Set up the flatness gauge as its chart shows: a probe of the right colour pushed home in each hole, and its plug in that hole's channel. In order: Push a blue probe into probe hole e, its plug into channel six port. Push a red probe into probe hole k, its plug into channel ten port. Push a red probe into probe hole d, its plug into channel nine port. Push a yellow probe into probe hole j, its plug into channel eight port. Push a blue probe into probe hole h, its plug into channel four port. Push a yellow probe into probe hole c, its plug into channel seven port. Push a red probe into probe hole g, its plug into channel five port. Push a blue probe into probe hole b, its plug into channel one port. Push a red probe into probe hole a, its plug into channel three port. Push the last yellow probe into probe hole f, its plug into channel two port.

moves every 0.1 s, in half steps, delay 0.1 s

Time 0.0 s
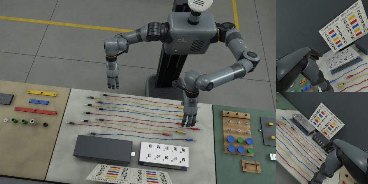C564 R475777410500600500501500400096t517487622i529606624m506607625r482607621e480792497 L570758347500600500498500600096t517513622i529394623m506393625r482393621e651721406

hold
B500500498
B500500493
B500500486
B500500478
R497500503 B500500470
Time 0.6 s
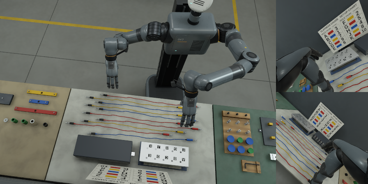C564 R474777411500600500500500400096t517487622i529606624m506607625r482607621e480792499 L568758347500600500499500600096t517513622i529394623m506393625r482393621e649721405

L496500501 B500500464
B500500458
B500500452
B500500447
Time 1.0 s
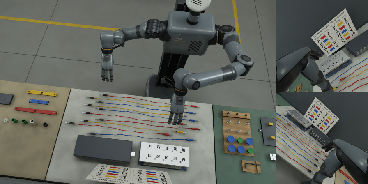C564 R465777425500600500490500401096t517487622i529606623m506607625r482607621e480792510 L552758350500600500510500600096t517513622i529394623m506393625r482393621e639721400

B500500441
R500500503 B500500436
B500500431
L499498501 B500500427
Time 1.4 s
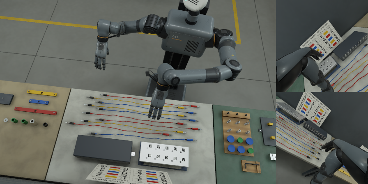C564 R455777447500600500473500404096t517487622i529606623m506607625r482607621e485792529 L527758359500600500527500596096t517513622i529394623m506393625r482393621e622721393

B500500423
L500500503 B500500421
B500500417
B500500415
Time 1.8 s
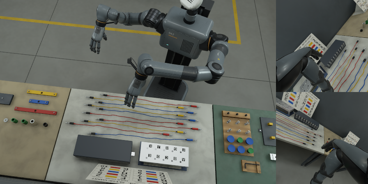C564 R447777479500600500452500412096t517487622i529606623m506607625r482607621e494792552 L498758377500600500548500588096t517513622i529394623m506393625r482393621e598721389

B500500413
B500500413
B500500414
R501498501 B500500413
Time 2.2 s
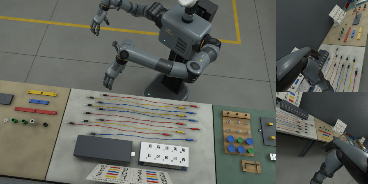C564 R447777515500600500432500427096t517487622i529606623m506607625r482607621e511792574 L471758404501600500568500573096t517513622i529394623m506393625r482393621e571721390

B500500414
B500500416
B500500419
B500500422
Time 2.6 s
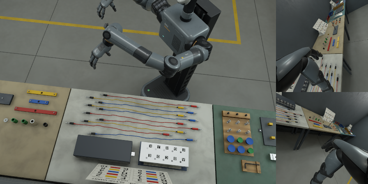C564 R455777547500600500417500444096t517487622i529606623m506607625r482607621e533792592 L453758433500600500583500556096t517513622i529394623m506393625r482393621e545721399

B500500425
B500500429
R500500497 B500500433
B500500438
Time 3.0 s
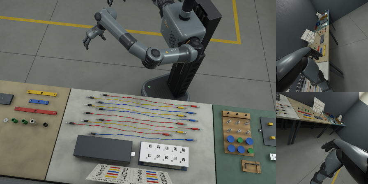C564 R472777580500600500406500467096t517487622i529606623m506607625r482607621e556792602 L442758470500600500594500534096t517513622i529394623m506393625r482393621e524721411

B500500443
B500500448
L500498497 B500500455
B500500462
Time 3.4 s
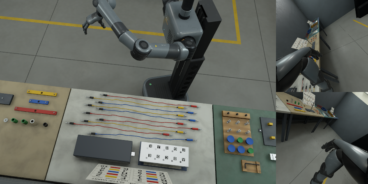C564 R488777599500600500401500484096t517487622i529606623m506607625r482607621e575792606 L439758496500600499599500517096t517513622i529394623m506393625r482393621e510721424

B500500468
L500500497 B500500475
R497500497 B500500481
L500500497 B500500489
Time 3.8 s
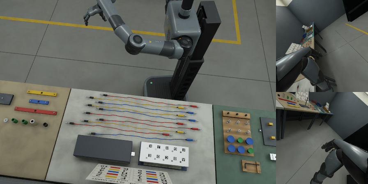C564 R499777609500600500400500494096t517487622i529606623m506607625r482607621e586792607 L440758511500600499600500507096t517513622i529394623m506393625r482393621e503721433

hold
L500500497 B507500500
B518500500
B531500500
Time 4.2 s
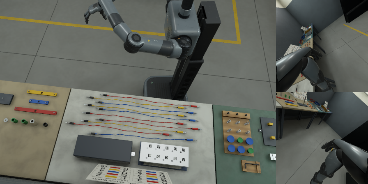C564 R501777610499600500400499496096t517487622i529606623m506607625r482607621e587792608 L440758514500600499600500505096t517513622i529394623m506393625r482393621e501721434

B543500501
B553500501
B559500501
B563500500
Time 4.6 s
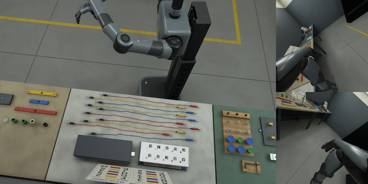C564 R483777609499600500400499496096t517487622i529606623m506607625r482607621e570792607 L422758513500600499600500505096t517513622i529394623m506393625r482393621e484721433

B565500500
B562500500
B558500500
B551500500
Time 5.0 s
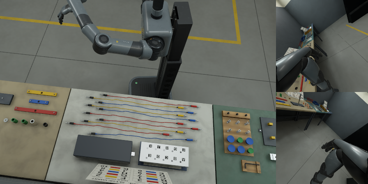C564 R456777608500600500400500496096t517487622i529606623m506607625r482607621e543792606 L395758511500600500600500505096t517513622i529394623m506393625r482393621e457721432

L504498499 B540500500
B528500500
R510496499 B516500500
B505500501
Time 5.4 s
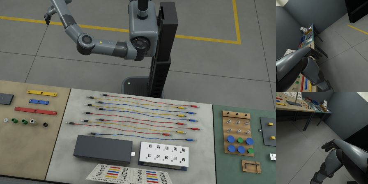C564 R437777607500600500400500496096t517487622i529606623m506607625r482607621e525792605 L376759510501600500600499505096t517513622i529394623m506393625r482393621e439721431

B500500506
B499500514
B499500524
R494500497 B500500532
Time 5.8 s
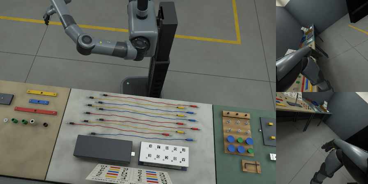C564 R435777606500600500400500494096t517487622i529606623m506607625r482607621e522792605 L376758508500600499600500506096t517513622i529394623m506393625r482393621e439721429

L496502496 B500500539
L499500496 B500500544
B500500550
R501498499 L504498499 B500500556
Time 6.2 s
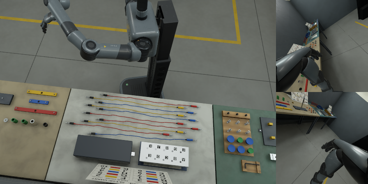C564 R423777595500600500401500483096t517487622i529606623m506607625r482607621e510792604 L375758491500600499598500517096t517513622i529394623m506393625r482393621e446721420

B500500562
B500500568
R500500497 L499500496 B500500572
B500500576
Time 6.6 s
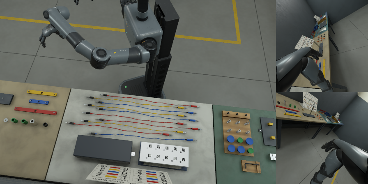C564 R409777578500600500405500468096t517487622i529606623m506607625r482607621e490792599 L377758468500600499595500532096t517513622i529394623m506393625r482393621e461721407

B500500579
B500500583
B500500584
B500500585
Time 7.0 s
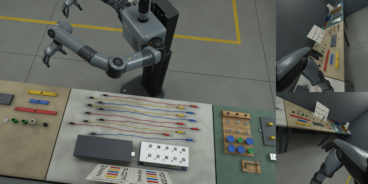C564 R391777544500600500416500445096t517487622i529606623m506607625r482607621e467792588 L389758430500600500583500555096t517513622i529394623m506393625r482393621e483721394

B500500587
B500500587
R501500499 B500500585
B500500583
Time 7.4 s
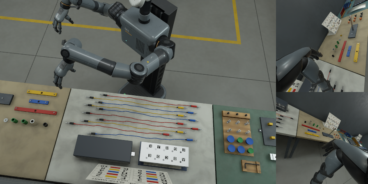C564 R383777509500600500433500426096t517487622i529606623m506607625r482607621e445792569 L409758397500600500567500575096t517513622i529394623m506393625r482393621e509721386

B500500581
B500500578
B500500574
B500500570
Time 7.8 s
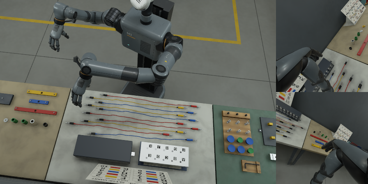C564 R383777473500600500453500412096t517487622i529606623m506607625r482607621e429792548 L436758372500600500547500588096t517513622i529394623m506393625r482393621e536721385

B500500565
R500498503 B500500559
B500500553
B500500547
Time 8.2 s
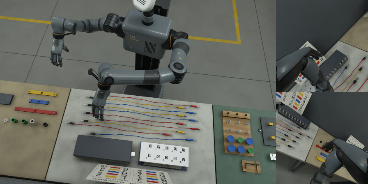C564 R390777446500600500471500404096t517487622i529606623m506607625r482607621e421792528 L461758357500600500529500596096t517513622i529394623m506393625r482393621e557721389

R499500501 L499500501 B500500541
L499500501 B500500533
B500500526
L497498503 B500500519
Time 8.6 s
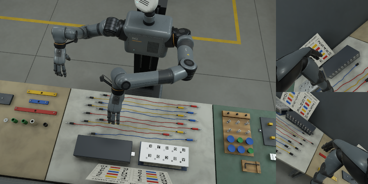C564 R397777429500600500483500401096t517487622i529606623m506607625r482607621e417792514 L479758350500600500516500599096t517513622i529394623m506393625r482393621e570721394

R500500503 B500500511
R498500504
L499500501
hold
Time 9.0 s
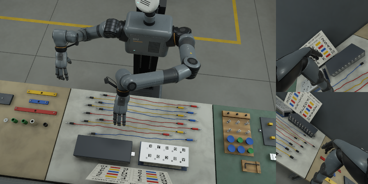C564 R400777425500600500487500401096t517487622i529606623m506607625r482607621e417792510 L484758348500600500513500599096t517513622i529394623m506393625r482393621e573721395

hold
hold
hold
R500492500e500494500 L500492500e500494500
R500480500e500480500 L500480500e500480500
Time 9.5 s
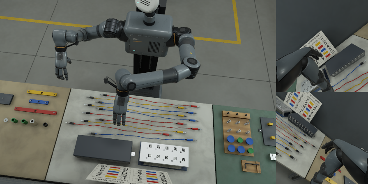C564 R399777425500600500487500401096t517487622i529606623m506607625r482607621e417792510 L484758348500600500513500599096t517513622i529394623m506393625r482393621e573721395

R500468500e500466500 L500468500e500466500
R501464501e501464501 L501464501e500464500
R501474501e501474501 L501474501e500474500
hold
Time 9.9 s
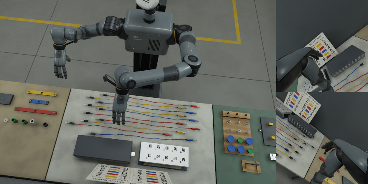C564 R399771425500600500487500401096t517487622i529606623m506607625r482607621e416786510 L484752348500600500513500599096t517513622i529394623m506393625r482393621e573715395

hold
hold
hold
hold
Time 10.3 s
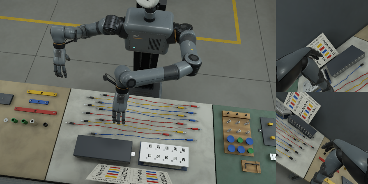C564 R399770425500600500487500401096t517487622i529606623m506607625r482607621e417785510 L484751348501600500513500599096t517513622i529394623m506393625r482393621e573714395

hold
Lm500513500r500505501
Lm500539491r502527499
Li500501500m500557469r505559479
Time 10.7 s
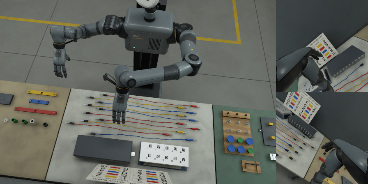C564 R399769425500600500487500401096t517487622i529606623m506607625r482607621e417785510 L484751348500600500513500599096t517513622i529394623m506400625r482396622e573714395

Lm500548455r504560453
Lm500525460r502537449
hold
Lm500501492r500501487
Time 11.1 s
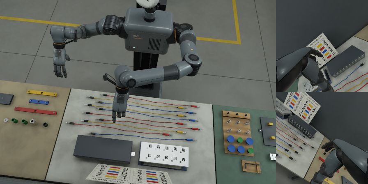C564 R399769425500600500487500401096t517487622i529606623m506607625r482607621e417785510 L484751348500600500513500599071t517513622i529395624m506455583r487459581e573714395

Lr500500496
hold
Rm500487500r500495501
Rm500461491r502473499
Ri500499500m500443469r505441478
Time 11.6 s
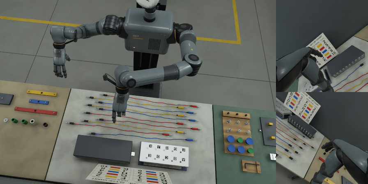C564 R399769425500600500487500401096t517487622i529606623m506605625r482606621e417785510 L484751348500600500513500599071t517513622i529395624m506456575r487460567e573714395

Rm500452455r504440453
Rm500475460r502463448
hold
Rr500499490
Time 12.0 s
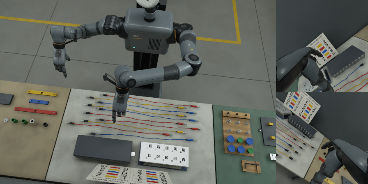C564 R399769425500600500487500401072t517487622i529605624m506547589r487543590e417785510 L484751348500600500513500599071t517513622i529395624m506456575r487460567e573714395

Rr500500497
Rm500500499r500500498
L496502501501500504500
L486506505504500513500
L473512509508500520500
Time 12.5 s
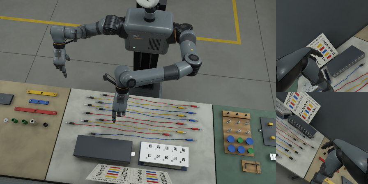C564 R399769425500600500487500401071t517487622i529605624m506544575r487540567e417785510 L483751348499600500513500599071t517513622i529395624m506456575r487460567e573714395

L460516513512498530500
L447518519515496540500
L440516526522494550500e510538490
L432508530528492559500e513546491
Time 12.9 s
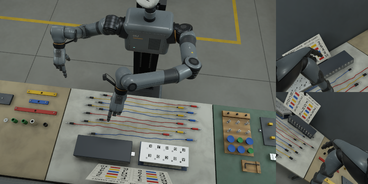C564 R399769425500600500487500401071t517487622i529605624m506544575r487540567e417785510 L474754352478597508512494599071t517513622i529395624m506456575r487460567e574720394

L429496533533488568500e513554491
L432484533542486575500e517560492
L438466530552482583500e523572495
L450448519562478590500e523580498
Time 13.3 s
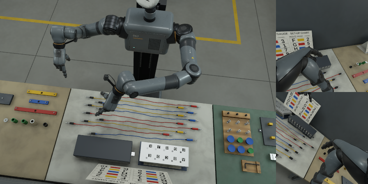C564 R399770425500600500487500401071t517487622i529605624m506544575r487540567e417785510 L458753359436572526511475596071t517513622i529395624m506456575r487460567e576731392

L469430507569474595500e524582502
L493416487578472599500e528590510
L522410468587472602500e528592515
L556412443592470605500e529594522
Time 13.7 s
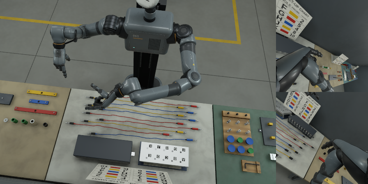C564 R399769425500600500487500401071t517487622i529605624m506544575r487540567e417785510 L449736361404500529524441577071t517513622i529395624m506456575r487460567e581747392

L592422420594470607500e529592528
L627442401596472613500e528596536
L657472390593472615500e527594543
L685504385590472618500e525592550
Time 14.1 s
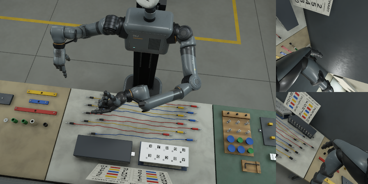C564 R399770425500600500487500401071t517487622i529605624m506544575r487540567e417785510 L467717344434427482564433539071t517513622i529395624m506456575r487460567e588766398

L705538392582470618500e523588557
L717570408573466620500e522584562
L721600423565462617500e520574563
L716626442558458610500e513566561
